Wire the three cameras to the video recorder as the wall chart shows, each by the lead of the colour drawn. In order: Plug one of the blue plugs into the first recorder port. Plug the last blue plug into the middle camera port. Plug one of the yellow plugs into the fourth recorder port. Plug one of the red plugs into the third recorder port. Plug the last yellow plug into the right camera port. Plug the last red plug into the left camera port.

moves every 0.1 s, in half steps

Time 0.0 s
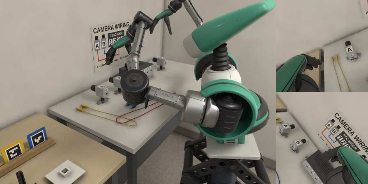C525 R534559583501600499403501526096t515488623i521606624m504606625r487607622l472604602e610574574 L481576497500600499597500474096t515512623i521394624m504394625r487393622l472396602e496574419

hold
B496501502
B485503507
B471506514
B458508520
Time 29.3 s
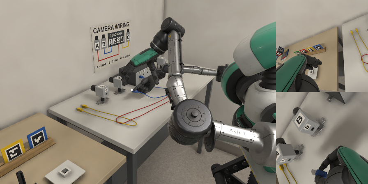C525 R496633538424527441478574563002t516534624i516560625m507544566r490542558l478541553e622607535 L502577440500600499600500490096t515512623i521394624m504394625r487393622l472396602e531574366

R504502528447534497500e503510497
R502502530449532497500e499508498
R499504531449532495500
R494504534449532495500
R489510536449532495500t500505499i501494499
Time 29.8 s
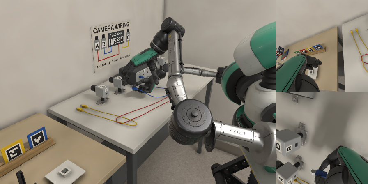C525 R495633547409506459495596526002t516534624i516560625m507544566r490542558l478541553e621609534 L502577440500600499600500490096t515512623i521394624m504394625r487393622l472396602e531574366

R482512539456530495500m500501499
R476514539463524497500t499507498i501493498r500501499
R475512536478514498500t500509497i501491497m500501498r500501498l500501499
R477510529t500508498i501492498
R484506520t501509497i502491497l500501499
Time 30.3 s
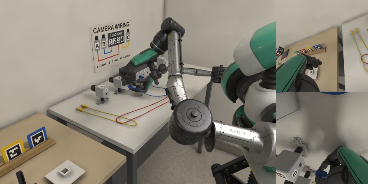C525 R489636557403500475500600500002t515535624i516559625m507545564r490543557l478542552e614608535 L502577440500600499600500490096t515512623i521394624m504394625r487393622l472396602e531574366

R490504512t500505499i501494499
Rl501500500
Rm500500501r500500501
Rt501507498i501493498l501499501
hold
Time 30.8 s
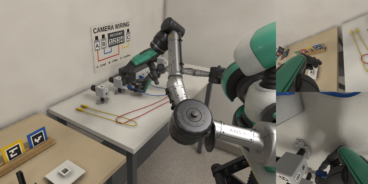C525 R488637559403500475500600500003t515534624i516559626m507545564r490543557l478542552e612608535 L502577440500600499600500490096t515512623i521394624m504394625r487393622l472396602e531574366

R500500500
R500500506499500496500
R500500513498500491500
R494498519497500491500
R488498519498500491500
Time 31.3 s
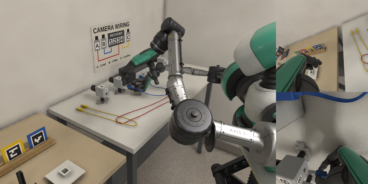C525 R488637561403504475504600499002t515535624i516559626m507545564r490543558l478541552e609608535 L502577440500600499600500490096t515512623i521394624m504394625r487393622l472396602e531574366

R487498515
R491498510
R493500504
R493498504498500499500
R493500504
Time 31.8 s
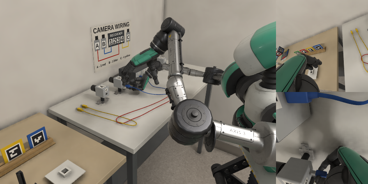C525 R485637564404506475507600499002t515535624i516559626m507545564r490543558l478541552e603609534 L502577440500600499600500490096t515512623i521394624m504394625r487393622l472396602e531574366

R492498506500500500500
R494500505
R494500505
hold
hold
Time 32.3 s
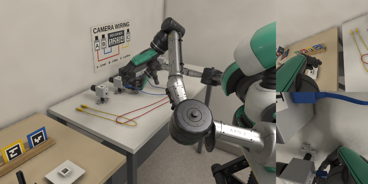C525 R484637565404506474507600499002t515535624i516559626m507545564r490543558l478541552e601610533 L503576440500600499600500490096t515512623i521394624m504394625r487393622l472396602e531574366

Rt501508498i501491497
Rt501509498i501490497r500500499l500500499
R498498501t502513496i502486495
R496494501t503523491i504478490
R491492502t505532485i507468484
